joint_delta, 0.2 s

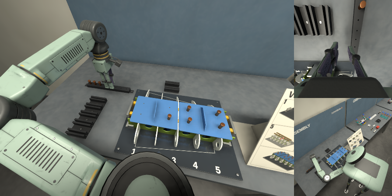R joints -74 104 78 98 73 100 75, 686 192 89, -1 -1 -100, 98 -20 -1, 28. Torso joints 605. Base. Head 0 49. Camera 234 0 482, 66 0 -75, 0 -100 0

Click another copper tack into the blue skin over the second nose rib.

R528491525400534500579500 B500500500
